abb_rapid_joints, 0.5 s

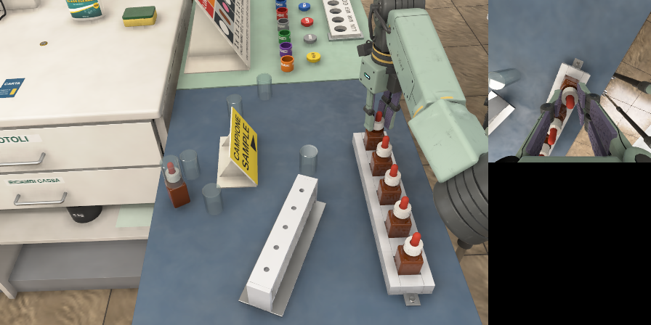R joints -59 104 55 140 55 100 -21, 465 -70 98, 1 0 -100, -93 -38 -1, 25. Torso joints 619. Base. Camera 697 639 715, 5 -70 -71, -100 1 -8
MoveAbsJ [-59.0,103.8,55.5,140.5,54.5,99.6,-20.9], vmax, fine, tool0;
g_MoveTo 25.3;
Set_torso [619.4];
Set_base [0.0,0.0,0.0];

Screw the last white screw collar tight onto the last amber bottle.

MoveAbsJ [-59.4,104.4,55.8,140.5,54.2,98.8,1.3], vmax, fine, tool0;
g_MoveTo 22.7;
Set_torso [620.6];
